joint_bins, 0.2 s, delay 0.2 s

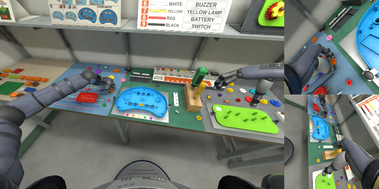R joints 48 104 -26 126 123 -67 -18, 361 -331 268, 0 0 -100, 70 72 0, 96, tips 15 -12 123, 21 106 124, 4 106 125, -13 107 122, -28 104 102. L joints 66 49 -75 92 58 -53 28, 621 226 20, 0 0 -100, -95 32 0, 20, tips 15 -28 125, 24 -62 126, 6 -63 126, -10 -40 66, -21 -39 60. Torso joints 606. Base. Head 0 49. Camera 128 0 534, 66 0 -75, 0 -100 0

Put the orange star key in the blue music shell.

128 128 128 128 128 128 128 255 128 128 128 128 128 128 128 128 128 128 128 128 128 128 128 135 128 132 140 127 112 140 9 128 127 128 128 128 128 128 128 128 128 128 127 128 128 127 128 128 128 128 128 128
